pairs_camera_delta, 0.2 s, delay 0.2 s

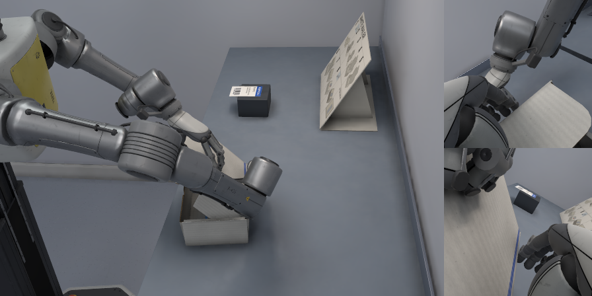R 84 122 1454, -5 68 73, 13 -72 68, 89, tips 10 -2 134, 25 104 135, 7 103 135, -11 104 131. L -71 48 1374, 2 91 42, -96 -10 26, 104, tips 9 12 132, 25 -115 134, 7 -113 135, -12 -113 132. Base. Camera 988, -8 -83 -56

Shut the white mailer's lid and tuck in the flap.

R: position x=+0 y=+0 z=+0 thumb thumb_x=+0 thumb_y=+0 thumb_z=+0 index index_x=+0 index_y=+0 index_z=+0 middle middle_x=+0 middle_y=+0 middle_z=+0 ring ring_x=+0 ring_y=+0 ring_z=+0 | L: position x=+15 y=+26 z=+18 rotation rx=-0.3 ry=+7.4 rz=-10.2 grip=-9 thumb thumb_x=+0 thumb_y=-3 thumb_z=+1 index index_x=-1 index_y=+2 index_z=+1 middle middle_x=+0 middle_y=+1 middle_z=+0 | base forward=+0 left=+0 turn_left=+0.0
